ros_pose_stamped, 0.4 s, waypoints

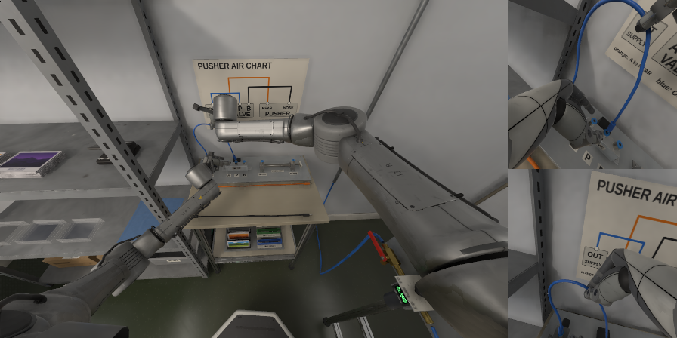R 803 225 284, 22 43 -88, 97 -2 23, 0, tips 17 43 135, 18 56 136, 7 49 67, -11 46 60. L 769 186 107, 62 -63 -47, -64 -75 16, 23, tips 14 -24 134, 17 -78 135, 6 -47 80, -11 -44 71. Base. Head 3 44. Camera 139 6 670, 71 4 -70, 5 -100 0
right_pose: {position: {x: 0.8028, y: 0.2247, z: 0.2840}, orientation: {x: -0.674, y: -0.696, z: -0.238, w: 0.073}}
right_gripper: {position: 0.0000}
right_thumb: {thumb_x: 0.0172, thumb_y: 0.0428, thumb_z: 0.1347}
right_index: {index_x: 0.0178, index_y: 0.0559, index_z: 0.1358}
right_middle: {middle_x: 0.0069, middle_y: 0.0487, middle_z: 0.0674}
right_ring: {ring_x: -0.0109, ring_y: 0.0463, ring_z: 0.0600}
left_pose: {position: {x: 0.7694, y: 0.1857, z: 0.1069}, orientation: {x: 0.816, y: -0.259, z: 0.455, w: 0.244}}
left_gripper: {position: 0.0226}
left_thumb: {thumb_x: 0.0141, thumb_y: -0.0237, thumb_z: 0.1343}
left_index: {index_x: 0.0168, index_y: -0.0775, index_z: 0.1351}
left_middle: {middle_x: 0.0064, middle_y: -0.0474, middle_z: 0.0799}
left_ring: {ring_x: -0.0106, ring_y: -0.0435, ring_z: 0.0714}
base: {forward: 0.0000, left: 0.0000, turn_left: 0.000}
head: {pan: 0.054, tilt: 0.769}

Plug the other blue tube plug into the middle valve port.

right_pose: {position: {x: 0.8028, y: 0.2242, z: 0.2810}, orientation: {x: -0.674, y: -0.696, z: -0.238, w: 0.073}}
right_thumb: {thumb_x: 0.0186, thumb_y: 0.0573, thumb_z: 0.1304}
right_index: {index_x: 0.0200, index_y: 0.0427, index_z: 0.1315}
right_middle: {middle_x: 0.0069, middle_y: 0.0484, middle_z: 0.0677}
right_ring: {ring_x: -0.0109, ring_y: 0.0462, ring_z: 0.0603}
left_pose: {position: {x: 0.7692, y: 0.1856, z: 0.1071}, orientation: {x: 0.816, y: -0.259, z: 0.455, w: 0.244}}
left_gripper: {position: 0.0227}
left_thumb: {thumb_x: 0.0147, thumb_y: -0.0234, thumb_z: 0.1343}
left_index: {index_x: 0.0166, index_y: -0.0770, index_z: 0.1354}
left_middle: {middle_x: 0.0063, middle_y: -0.0473, middle_z: 0.0803}
left_ring: {ring_x: -0.0106, ring_y: -0.0435, ring_z: 0.0710}
base: {forward: 0.0001, left: 0.0000, turn_left: 0.000}
